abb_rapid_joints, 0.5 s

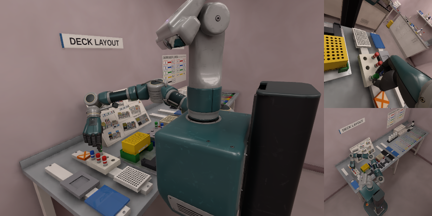R joints 101 25 -109 63 142 -89 -102, 562 -63 91, 0 0 -100, -69 72 0, 5, tips 15 32 124, 16 60 125, 6 43 73, -10 40 65, -21 40 59. Torso joints 596. Base. Camera -66 356 489, 52 -80 -30, -84 -54 -4
MoveAbsJ [100.7,25.4,-108.8,63.4,141.6,-88.5,-101.8], vmax, fine, tool0;
g_MoveTo 4.9;
Set_thumb [15.3,31.9,124.3];
Set_index [15.8,60.1,125.4];
Set_middle [6.5,43.5,73.0];
Set_ring [-9.9,40.5,65.3];
Set_little [-21.3,39.7,58.5];
Set_torso [595.6];
Set_base [0.0,0.0,0.0];

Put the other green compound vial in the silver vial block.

MoveAbsJ [103.7,25.2,-107.1,62.3,142.5,-92.3,-99.8], vmax, fine, tool0;
g_MoveTo 0.0;
Set_thumb [16.1,42.6,121.1];
Set_index [17.6,49.8,122.3];
Set_middle [6.5,43.6,67.2];
Set_ring [-9.8,40.3,59.4];
Set_little [-20.9,39.7,54.0];
Set_base [0.0,-0.2,0.0];
